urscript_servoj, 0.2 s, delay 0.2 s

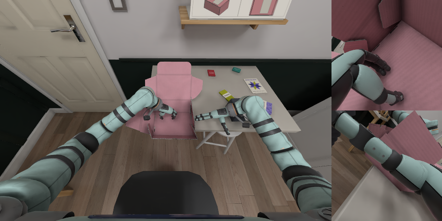R joints 22 43 -10 96 123 -97 -42, 432 -227 780, 1 26 -97, 2 97 26, 81, tips 103 2 27, 22 120 83, 7 122 92. L joints 46 22 -39 92 86 -87 -9, 459 -10 775, 0 0 -100, -8 100 0, 46, tips 13 -10 104, 18 -68 105, 3 -68 105. Torso joints 205. Base. Head 0 47. Camera 156 -1 1314, 55 0 -84, 0 -100 0
servoj([0.3846, 0.7484, -0.1689, 1.6699, 2.1463, -1.6921, -0.7316]) # right
rq_move(0) # right
set_thumb([0.103, 0.002, 0.027]) # right
set_index([0.022, 0.120, 0.083]) # right
set_middle([0.007, 0.122, 0.092]) # right
servoj([0.8095, 0.3809, -0.6793, 1.6126, 1.4984, -1.5109, -0.1502]) # left
rq_move(110) # left
set_thumb([0.013, -0.010, 0.104]) # left
set_index([0.018, -0.068, 0.105]) # left
set_middle([0.003, -0.068, 0.105]) # left
set_torso([0.205])
set_base([0.000, 0.000, 0.0000])
set_head([0.0022, 0.8210])

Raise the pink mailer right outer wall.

servoj([0.3898, 0.7489, -0.1730, 1.6694, 2.1449, -1.6934, -0.7276]) # right
set_thumb([0.103, 0.000, 0.026]) # right
set_index([0.023, 0.121, 0.080]) # right
set_middle([0.003, 0.139, 0.070]) # right
servoj([0.7966, 0.3729, -0.6809, 1.5864, 1.4889, -1.4953, -0.1829]) # left
rq_move(117) # left
set_thumb([0.012, -0.014, 0.105]) # left
set_index([0.019, -0.069, 0.106]) # left
set_middle([0.004, -0.070, 0.106]) # left
set_head([0.0048, 0.8209])
